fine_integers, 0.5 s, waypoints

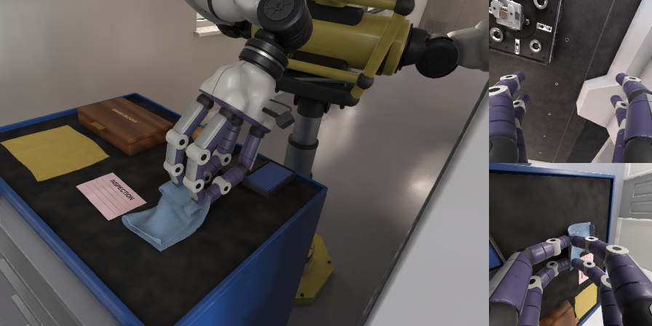R 828 -40 48, 53 -21 -82, 76 -31 57, 0, tips 29 -12 232, 29 13 231, -29 13 231, -29 -13 231. L 517 868 133, 0 0 -100, 0 -100 0, 202, tips 29 117 235, 29 -117 234, -29 -117 234, -29 117 234. Camera 1249 206 417, -79 -29 -54, -40 91 10
82774,-3977,4765,21621,14568,4609,0,2944,-1244,23154,2948,1278,23106,-2948,1265,23100,-2948,-1262,23094,51716,86771,13341,31400,3,9,20170,2949,11687,23452,2948,-11690,23448,-2948,-11691,23448,-2948,11689,23448

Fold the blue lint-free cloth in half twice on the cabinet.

81663,-3563,3986,21688,14628,4471,0,2944,570,22288,2948,-1456,21764,-2948,-1456,21766,-2948,1430,21794,51716,86755,13364,31417,3,1,20170,2949,11688,23451,2948,-11690,23448,-2948,-11690,23447,-2948,11691,23447
